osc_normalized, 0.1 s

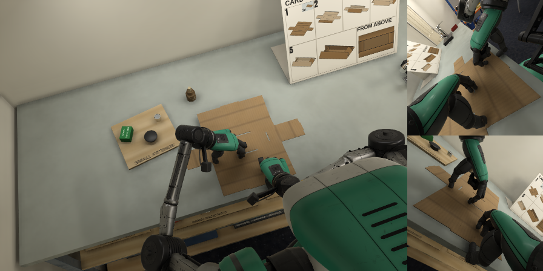R 366 -12 -1, 11 -1 -99, 98 -14 12, 20, tips 17 22 107, 17 70 108, 6 44 74, -10 40 66, -21 39 60. L 477 67 16, 1 0 -100, 13 99 0, 65, tips 15 -6 124, 23 -85 125, 6 -85 124, -10 -41 65, -21 -39 59. Base. Camera -3 251 1082, 48 -12 -87, -39 -91 -10

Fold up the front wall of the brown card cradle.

[0.007, -0.002, -0.002, 0.000, 0.000, 0.000, 0.66, 0.000, 0.007, -0.003, 0.000, 0.000, 0.000, 0.000, 0.000, 0.000, 0.000, 0.000, 0.000, 0.000, 0.000, 0.000, 0.000, 0.000, 0.000, 0.000, 0.000, 0.000, -0.31, 0.000, 0.000, 0.000, 0.000, 0.000, 0.000, 0.000, 0.000, 0.000, 0.000, 0.000, 0.000, 0.000, 0.000, 0.000, 0.000, 0.000, 0.000]
